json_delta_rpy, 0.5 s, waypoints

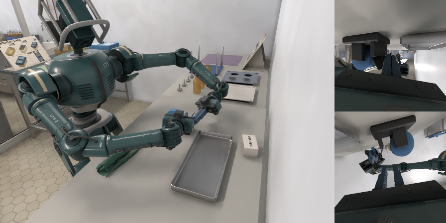R 478 143 1001, -42 89 -19, -91 -42 5, 18. L 493 219 945, -11 -91 -40, 96 -20 20, 2. Base. Camera 933 -485 1440, -57 67 -48, 77 63 -5

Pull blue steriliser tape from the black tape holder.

{"right": {"position": {"x": 0.2, "y": 0.4, "z": -0.2}}, "left": {"position": {"x": 4.2, "y": 6.4, "z": 3.2}, "rotation": {"roll": -0.2, "pitch": -13.8, "yaw": 3.1}, "grip": 0.03}}
